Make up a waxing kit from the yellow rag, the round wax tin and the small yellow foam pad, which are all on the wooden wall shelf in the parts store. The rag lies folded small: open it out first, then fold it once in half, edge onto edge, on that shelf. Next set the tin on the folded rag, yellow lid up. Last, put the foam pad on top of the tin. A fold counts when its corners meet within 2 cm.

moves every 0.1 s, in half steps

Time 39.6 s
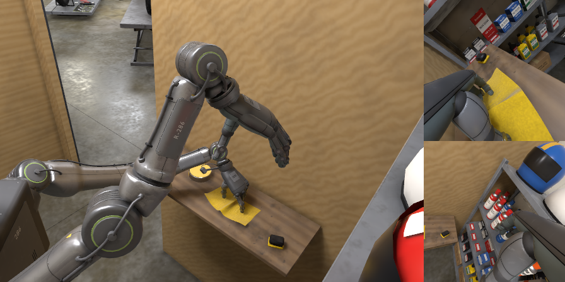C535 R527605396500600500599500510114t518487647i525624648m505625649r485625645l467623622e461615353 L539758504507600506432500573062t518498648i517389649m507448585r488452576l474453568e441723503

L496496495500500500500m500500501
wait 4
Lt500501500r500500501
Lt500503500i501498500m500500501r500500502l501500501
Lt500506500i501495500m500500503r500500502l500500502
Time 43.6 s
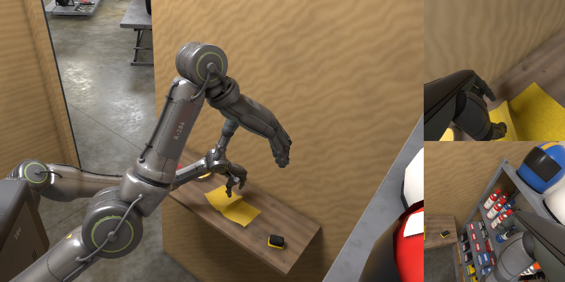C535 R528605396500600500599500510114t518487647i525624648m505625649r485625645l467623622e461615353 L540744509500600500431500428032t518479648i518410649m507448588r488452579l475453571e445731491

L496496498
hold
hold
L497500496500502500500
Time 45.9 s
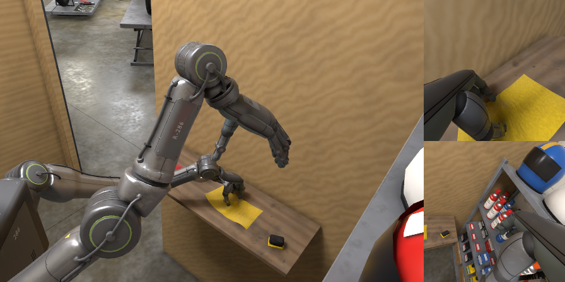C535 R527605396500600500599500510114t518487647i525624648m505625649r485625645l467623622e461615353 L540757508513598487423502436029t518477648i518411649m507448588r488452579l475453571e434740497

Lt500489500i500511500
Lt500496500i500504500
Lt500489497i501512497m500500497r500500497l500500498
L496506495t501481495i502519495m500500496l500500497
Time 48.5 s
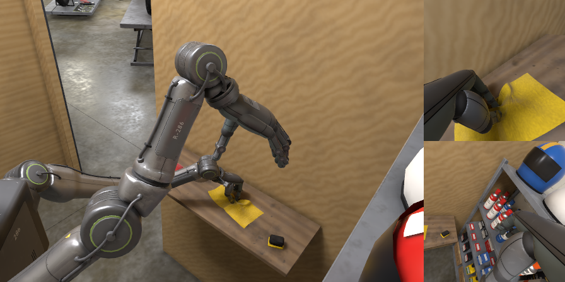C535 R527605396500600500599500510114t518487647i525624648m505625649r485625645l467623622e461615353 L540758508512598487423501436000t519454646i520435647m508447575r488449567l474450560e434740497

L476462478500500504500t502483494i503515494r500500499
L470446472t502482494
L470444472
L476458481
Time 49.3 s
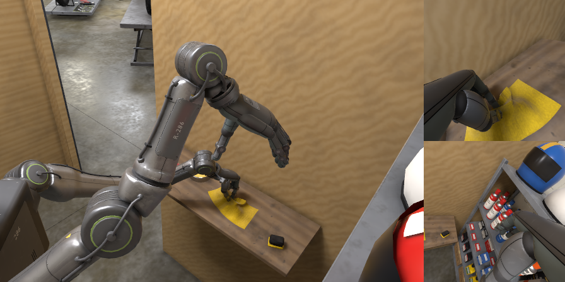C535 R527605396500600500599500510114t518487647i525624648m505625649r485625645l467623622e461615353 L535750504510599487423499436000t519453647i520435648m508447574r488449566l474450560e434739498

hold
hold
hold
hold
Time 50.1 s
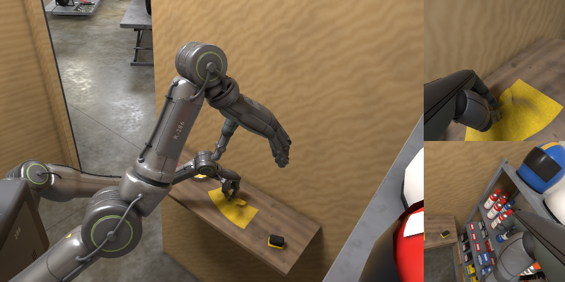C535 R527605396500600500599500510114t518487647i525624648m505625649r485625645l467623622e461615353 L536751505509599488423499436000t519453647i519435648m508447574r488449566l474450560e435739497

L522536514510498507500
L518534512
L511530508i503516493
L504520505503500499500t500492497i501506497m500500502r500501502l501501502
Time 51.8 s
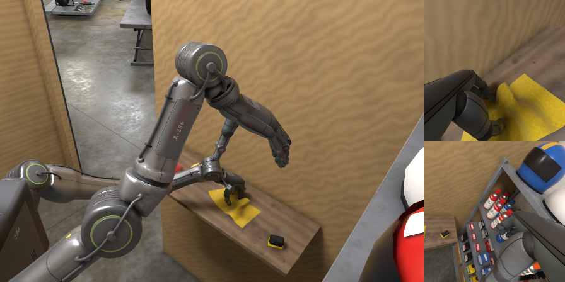C535 R527605396500600500599500510114t518487647i525624648m505625649r485625645l467623622e461615353 L540758508506600493423500436019t519468647i519415648m507448585r489452575l475454568e437739494

L499460515t500493499i500508499m500500496r500500497l501499497
L498458521t498513503i498492502m500501504r500500502l500500502
L497472519t499518503i498487502m500501505r500501504l500501503
L496484512t499516502i499488501r500500502l500501503
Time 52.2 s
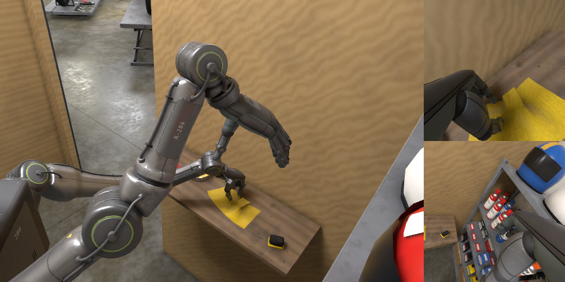C535 R527605396500600500599500510114t518487647i525624648m505625649r485625645l467623622e461615353 L540753511506600493423500436023t518472648i518414649m507449587r489453576l475453569e438735497

Lm500499502r499500502l500500502
Lt500503500r499500502
Lr500500502
hold
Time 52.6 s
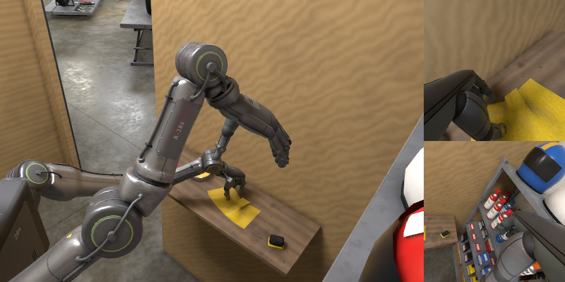C535 R528605396500600500599500510114t518487647i525624648m505625649r485625645l467623622e461615353 L540752512506600493423500436034t518480648i518408649m507448589r488453578l475454571e438735497

L496496498500502500500
L496502503500512500500
L497508510500522500500
L498514517500532500500
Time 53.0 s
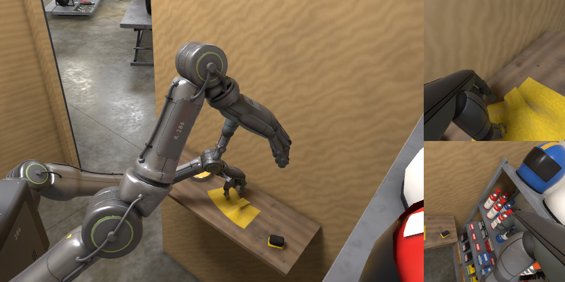C535 R527605396500600500599500510114t518487647i525624648m505625649r485625645l467623622e461615353 L540753512505600493420500440034t518480648i518408649m507448589r489453578l475454571e437735498

L499516520500534500500
L498518517500530500500
L499520511500522500500
L497522505500514500500
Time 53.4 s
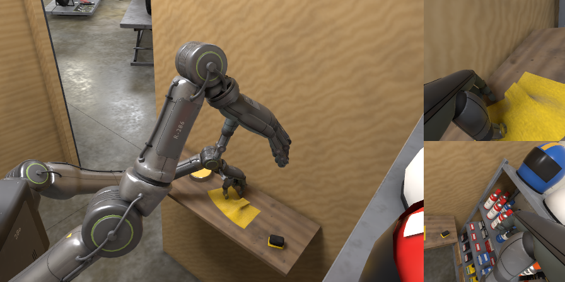C535 R527605396500600500599500510114t518487647i525624648m505625649r485625645l467623622e461615353 L540757516503600492411499455034t518480648i518408649m507448589r489453578l475454571e435734502

L498520499
L497516496
hold
hold
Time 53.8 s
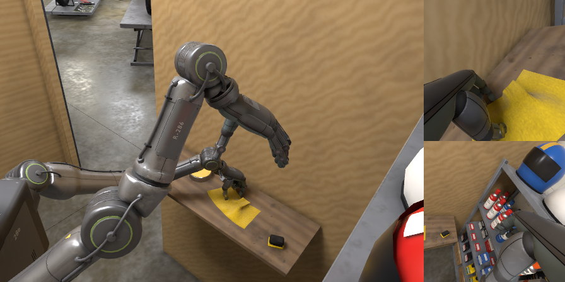C535 R527605395500600500599500510114t518487647i525624648m505625649r485625645l467623622e461615353 L540758516503600492410499457034t517479648i518408649m507448589r489453578l475454571e434734502

hold
Lt501501500
Lt501501500
L496506498
L496502498504500493500
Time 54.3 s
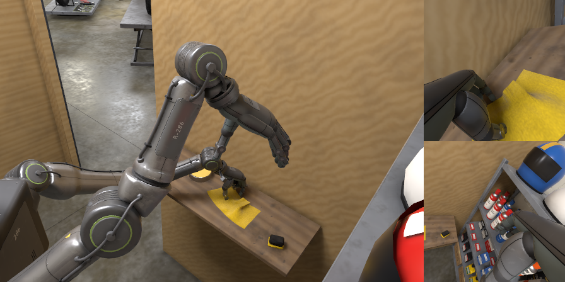C535 R527605396500600500599500510114t518487647i525624648m505625649r485625645l467623622e461615353 L540758516503600492410499457034t517480648i518409649m507448589r489453578l475454571e435734502

L495498497505500487500t501501501
L495496497505498487500
hold
L496500495503498495500
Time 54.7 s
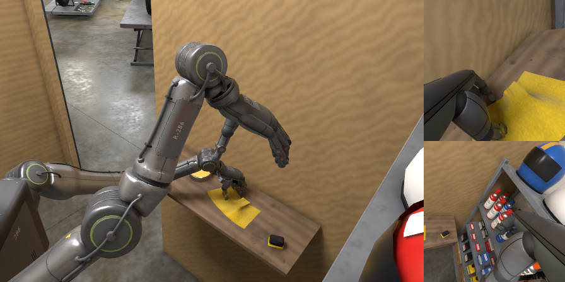C535 R527605396500600500599500510114t518487647i525624648m505625649r485625645l467623622e461615353 L540757516508599494410505456035t518481648i518408649m507448589r489453578l475454571e432736503

hold
hold
hold
L499502497498500504500t501500500
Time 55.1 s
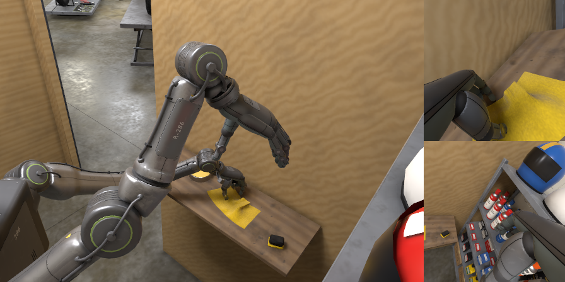C535 R527605396500600500599500510114t518487647i525624648m505625649r485625645l467623622e461615353 L540757516509599495410506456035t518481648i518408649m507448589r489453578l475454571e432737503

L499502497495500509500
hold
L499500497
hold
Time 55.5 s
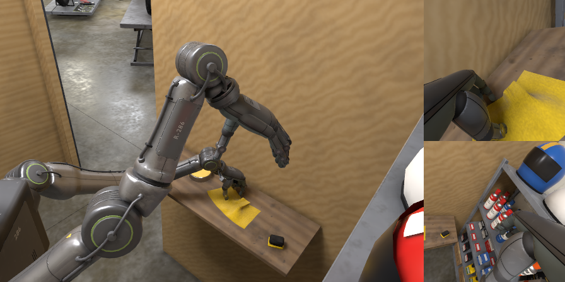C535 R528605396500600500599500510114t518487647i525624648m505625649r485625645l467623622e461615353 L540758516505600492410501456034t518480648i518408649m507448589r489453578l475454571e433735503

hold
Lt501500499
hold
Lt500498500i500501500
L496498495i500502500m500500499
L494496494501500498500t500492500i501507500m500500497r500499498l500500498
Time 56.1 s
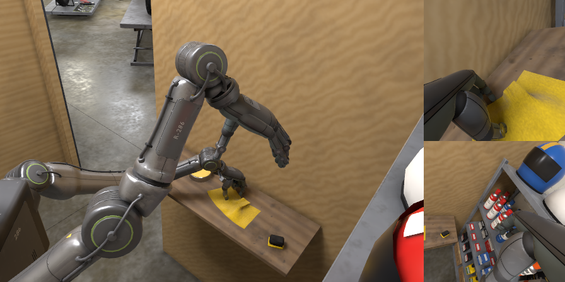C535 R527605396500600500599500510114t518487647i525624648m505625649r485625645l467623622e461615353 L540758516505600492410501456032t518479648i518410649m507448588r489453578l475454571e433735503

L491498495t500498500i500502500m500501500r500499500l500500501
L491498495t500496500i500503500m500500501l500500501
L491498495t500496499i500505499m500500501
L491498495t500488498i501513498m500500497r500500497l501500497
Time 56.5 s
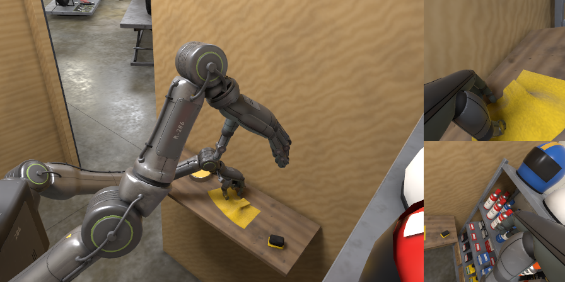C535 R527605396500600500599500510114t518487647i525624648m505625649r485625645l467623622e461615353 L539758515505600493410502456023t518473647i518416648m507448588r489452578l474454571e432736503

L491498495t501480496i502520496m500500496
L492496494t501481496i502517496m500500496r500500496l501499497
L492496494t501486497i501513497m500500496r499500497l501499497
L492496494t500494499i500506499m500500496r499500497
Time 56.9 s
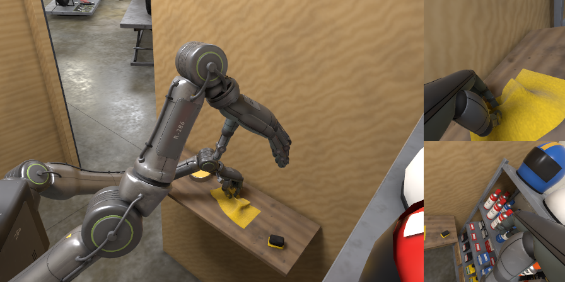C535 R527605396500600500599500510114t518487647i525624648m505625649r485625645l467623622e461615353 L538758515505600493410502456000t519455644i520433645m508448583r488452574l475453567e432736503

L489496494t500498500i500502500m500500496r500500497l500500497
L489498494501500498500t500499501i500501501m500500496r500499497l500500497
Lt500501501i499499501m500500496r500499497
L491500495t500503502i499498502m500499497r500499497l500499497
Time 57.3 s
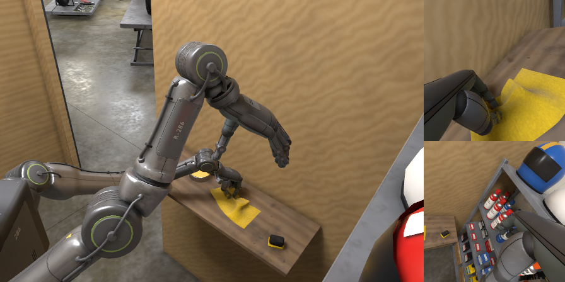C535 R527605396500600500599500510114t518487647i525624648m505625649r485625645l467623622e461615353 L537758515506600493410502456000t518455645i520433647m508448577r488451570l475452564e430737503

L494498494i499498501r500499498l500499498
Lt500503501i500498501m500499501r500499500l500499500
Lm500500504r500500502l501500502
Lt500502501i500498501m500501505r500500504l501501503
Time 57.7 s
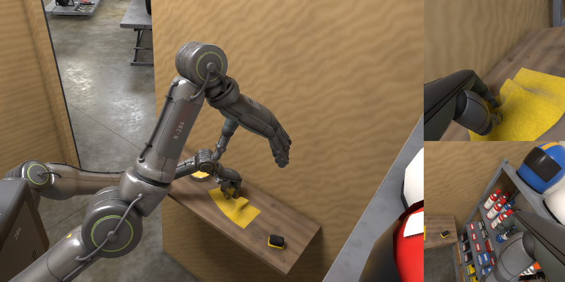C535 R527605396500600500599500510114t518487647i525624648m505625649r485625645l467623622e461615353 L537758514506600493410503456001t518458647i519430648m508447579r488451570l475452563e430738503

Li499498501m500501505r500501504l501501504
Lm500500504r500501504
L496498498m500500503l500501503
Lm500500503r500500502
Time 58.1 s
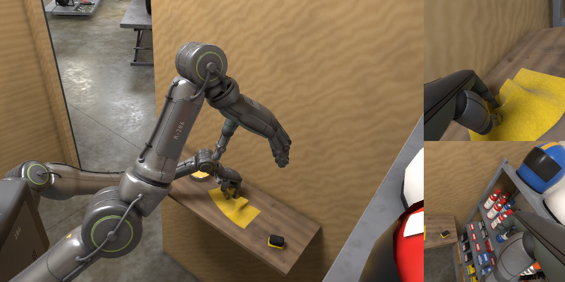C535 R527605396500600500599500510114t518487647i525624648m505625649r485625645l467623622e461615353 L537758514506600493410503456003t518459648i519429649m508448584r489452575l475453568e430738503

Lt500498499i500503499r499500502l500500502
L493498496t500491497i501509497m499500500r499500500l500499500
L491498495t501484495i503516495m500500497r500499497l500499497
Lt502483494i503516494m500500496r500500497l501499497
L494496494m500500496r500500497l501499497
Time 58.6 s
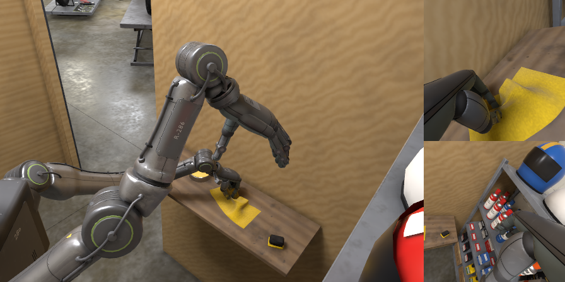C535 R528605396500600500599500510114t518487647i525624648m505625649r485625645l467623622e461615353 L536758514506600493410503456000t519453646i520436647m508448583r488451574l474452566e429738504

Li502514495m500500496r500499497l501499497
Lt501485495m500500496r500499497
Lm500500496r500499497l500499497
Lt502483494i503515494m500499497r500499497
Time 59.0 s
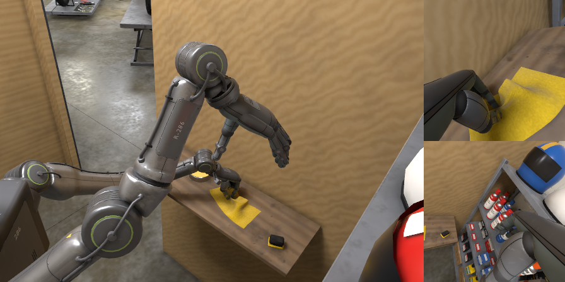C535 R527605396500600500599500510114t518487647i525624648m505625649r485625645l467623622e461615353 L536758514506600493410503456000t518454646i520436648m508448577r488450569l475451563e429738504

Ll500499498
Lm500499498r499499498
Lt501483494l500500499
L494490494500496500500
L484476487499488502500
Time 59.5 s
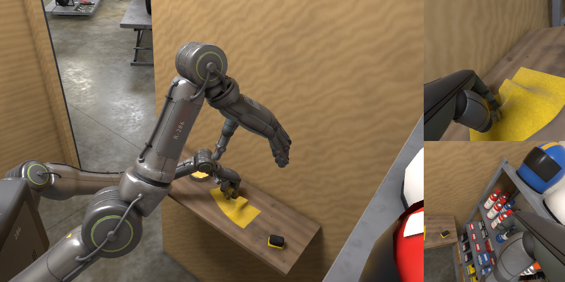C535 R527605396500600500599500510114t518487647i525624648m505625649r485625645l467623622e461615353 L536758514506600493410502456000t519453647i521436648m508447574r488449567l474450561e429738504

L472460476499480502500i502516493
L461446468499472502500
L450440457499468502500
L435444447498472504500
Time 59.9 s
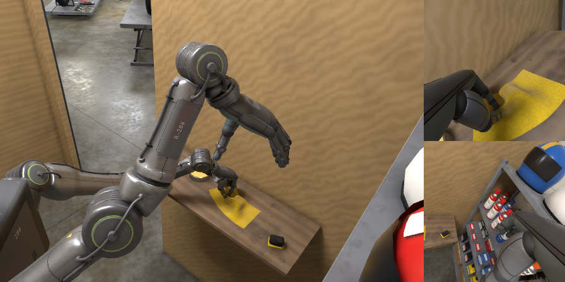C535 R527605396500600500599500510114t518487647i525624648m505625649r485625645l467623622e461615353 L531751510507600493417502445000t519453647i520436648m508447574r488449567l474450560e429739503

L424456439498478504500
L416476432
L413498430496494500500
L413522430493498496500
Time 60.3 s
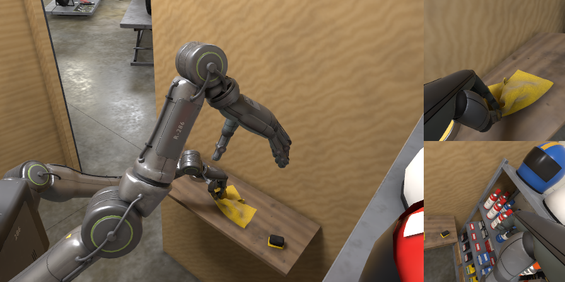C535 R527605396500600500599500510114t518487647i525624648m505625649r485625645l467623622e461615353 L521746502507600493422501437000t519453647i520436648m508447574r488449567l474450560e426744501

L416536437489500494500
L426542444489500494500
L441536457489502494500
L463524471
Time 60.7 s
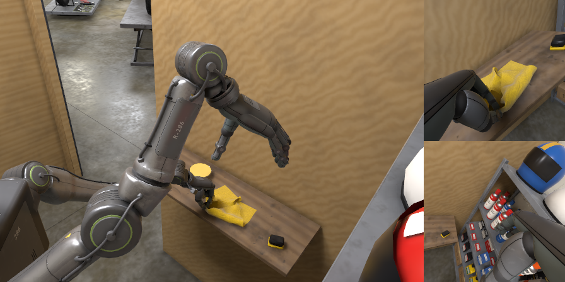C535 R527605396500600500599500510114t518487647i525624648m505625649r485625645l467623622e461615353 L509752492510599489423501437000t519453647i520436648m508447574r488449567l474450560e417753500

hold
hold
L496500495499500502500
L497498496
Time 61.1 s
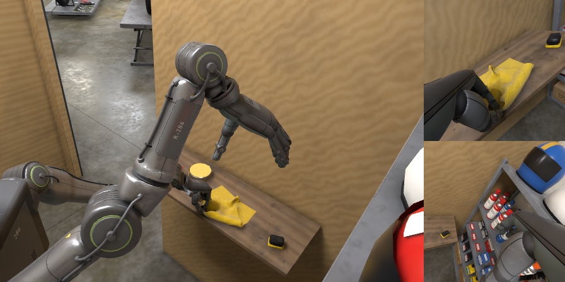C535 R528605396500600500599500510114t518487647i525624648m505625649r485625645l467623622e461615353 L506754490511598486422500437000t519453647i520436648m508447574r488449567l474450560e414755500

hold
hold
Lt501485494i502515494m500500501
Lt500494497i500506497m500499504r500501502l501501502
Lt500508501i499492501m500503507r500502507l501502506
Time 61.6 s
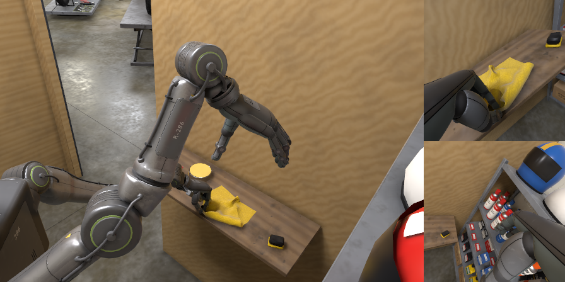C535 R527605396500600500599500510114t518487647i525624648m505625649r485625645l467623622e461615353 L506754490511598486422500437000t519453647i520436648m508447575r488449567l474450560e414754499

Lt499514501i498486501m500502511r500502510l501503509
Lt499515502i498485502r500501508
Lt500508501i499492501m499499505r500501505l500501505
Lm499500503r500500502
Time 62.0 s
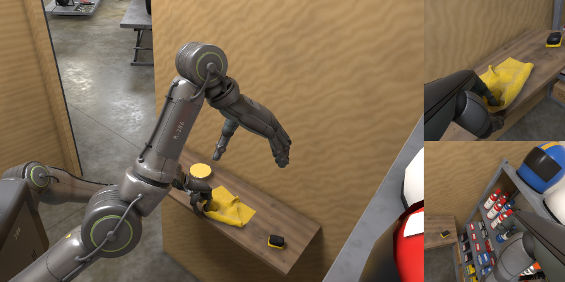C535 R527605396500600500599500510114t518487647i525624648m505625649r485625645l467623622e461615353 L506754490511598486422500437015t518467648i518421649m508448587r488452577l474454570e414754499

Lm500500502
L498488499499500497500m500500501l501500500
L498462499492500494500
L515444501490502493500t500502500i500498500
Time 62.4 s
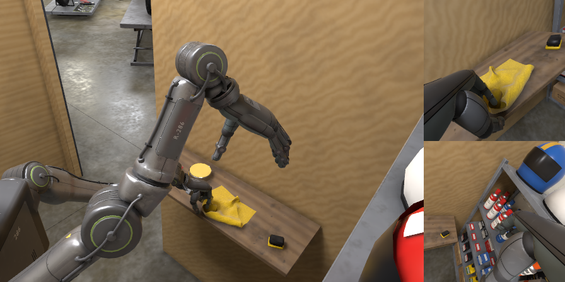C535 R527605396500600500599500510114t518487647i525624648m505625649r485625645l467623622e461615353 L506752490512598484422500437015t518468648i518421649m507449588r488452578l475454571e414754501

L554446502489506499500t500506500i500494500
L591464504494510506500t500509500i500491500
L622484502499512515500t500511500i500489500
L633496501504512518500t500508500
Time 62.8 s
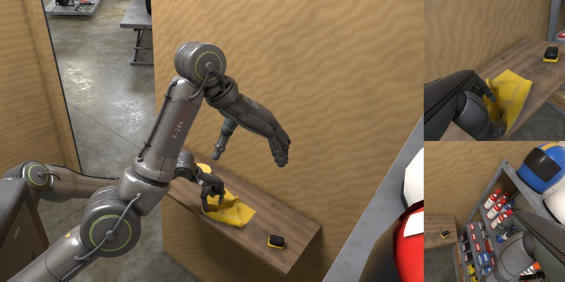C535 R527605396500600500599500510114t518487647i525624648m505625649r485625645l467623622e461615353 L517746490509598480420496441028t518476648i518412649m507448589r488452578l475454571e424746501

L636502500506512519500t500505500
L632504500507512517500i500498500
L623506500507512517500
L606510500506512514500
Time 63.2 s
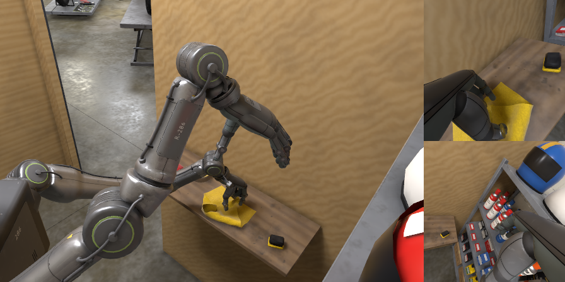C535 R528605396500600500599500510114t518487647i525624648m505625649r485625645l467623622e461615353 L540747491495598482416487447035t518481648i518407649m507448589r488452578l475454571e443734491

L580520500
L551530498503506506500
L524538497
L508542498
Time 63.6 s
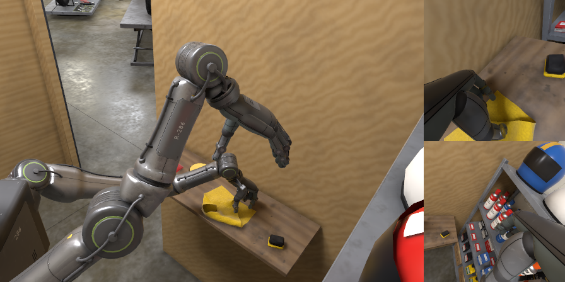C535 R528605396500600500599500510114t518487647i525624648m505625649r485625645l467623622e461615353 L549752491490598484415483450036t518481648i518407649m507448589r488452578l475454571e451727485

L501542498
L499538493
L506526476
L514512457
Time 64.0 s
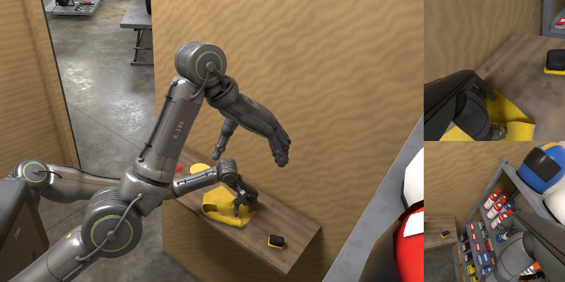C535 R527605396500600500599500510114t518487647i525624648m505625649r485625645l467623622e461615353 L550757491492598484415485449035t518481648i518408649m507448589r488452578l475454571e450729483

L520512442i500499500
L521506443
L516486458
L500468479499502502500t500502500i500495501
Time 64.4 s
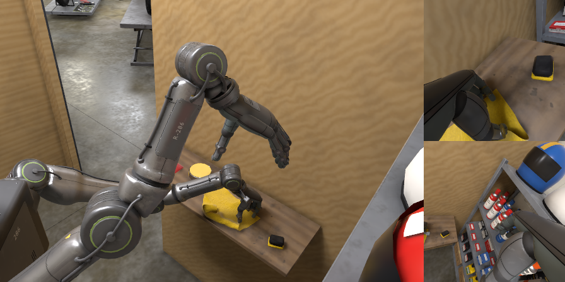C535 R528605395500600500599500510114t518487647i525624648m505625649r485625645l467623622e461615353 L553757483491598485415485449035t518481648i518408649m507448589r488452578l475454571e453729478

L478452504501504498500t500505500i500491501
L452444526504508493500t500509500i500490500
L423448547506512489500t500511500i500491500
L402456561505518487500t500511500i500491500
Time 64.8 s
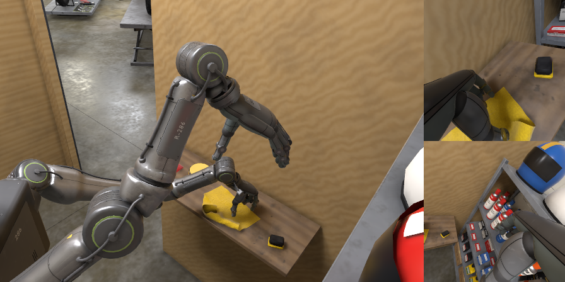C535 R528605396500600500599500510114t518487647i525624648m505625649r485625645l467623622e461615354 L548750486494599487413488452049t518490648i518397649m507448589r488452578l475454571e450730483

L390462570506520485500t500511500i500491500
L392466569506520485500t500511500i500490500
L404470560507518488500t500509500i500491500
L425476546505514491500
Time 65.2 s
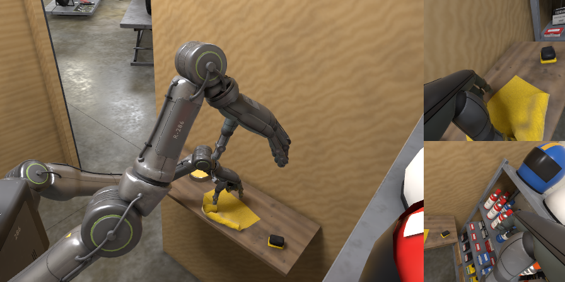C535 R527605396500600500599500510114t518487647i525624648m505625649r485625645l467623622e461615353 L530744499502600491408498462072t518505648i518382650m507448589r488452578l475454571e435736499

L452484526503510495500
hold
hold
hold
